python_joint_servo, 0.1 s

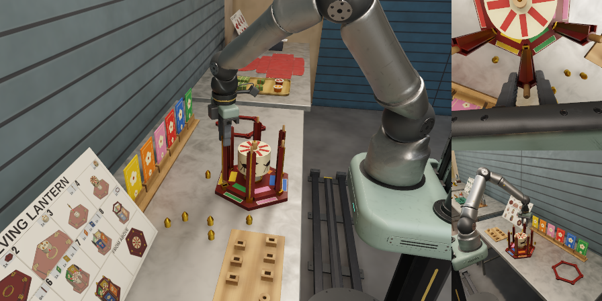R joints -39 37 -55 111 38 53 112, 511 -29 1018, 0 0 -100, -54 84 0, 26. Torso joints 595. Base. Camera 322 841 1514, 18 -84 -52, -98 -21 0
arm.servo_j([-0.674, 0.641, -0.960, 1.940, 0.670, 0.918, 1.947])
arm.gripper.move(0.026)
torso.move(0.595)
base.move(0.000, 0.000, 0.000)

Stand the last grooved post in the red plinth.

arm.servo_j([-0.673, 0.651, -0.958, 1.935, 0.669, 0.916, 1.951])
arm.gripper.move(0.000)
